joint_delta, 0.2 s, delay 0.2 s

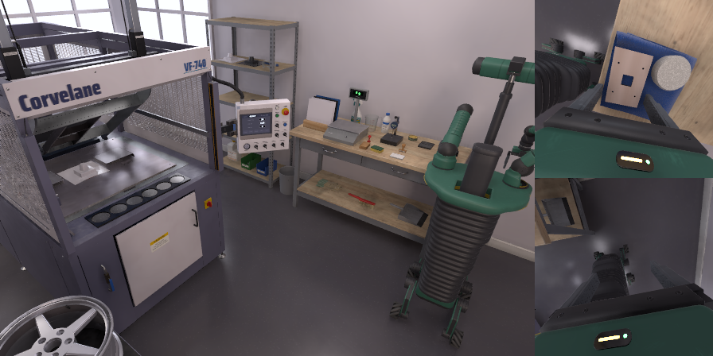R joints 89 32 104 136 -37 59 39, 330 -197 223, 0 0 -100, 0 -100 0, 110. L joints -4 46 -5 101 8 33 88, 510 195 42, 0 0 -100, 100 6 0, 88. Torso joints 755. Base. Camera -2182 47 1276, 72 48 -50, 56 -83 0

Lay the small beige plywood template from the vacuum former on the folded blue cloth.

L484384481527490589508500 B500500500
